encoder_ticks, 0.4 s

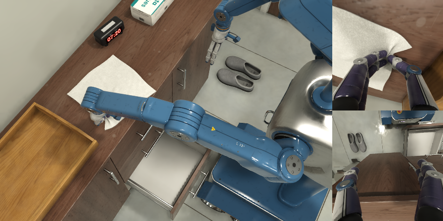R joints 149 -4 110 5 -37 -91, 502 -209 803, 0 -1 -100, 1 100 -1, 126, tips 0 -75 146, 12 74 147, -12 74 147. L joints 119 13 49 5 -60 -100, 724 319 820, 18 -15 -97, -7 98 -16, 0, tips 0 8 147, 12 -9 148, -12 -9 147. Torso joints 556. Camera 213 629 1955, 25 -36 -90, -85 -53 -2
3739,2001,3304,2108,1625,1007,126,0,-75,146,12,74,147,-12,74,147,3401,2200,2603,2104,1365,912,0,0,8,147,12,-9,148,-12,-9,147,556

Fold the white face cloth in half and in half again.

3738,2000,3303,2108,1624,1008,126,0,-75,146,12,74,147,-12,74,147,3397,2196,2603,2110,1366,918,0,0,5,145,12,-4,146,-12,-1,146,556
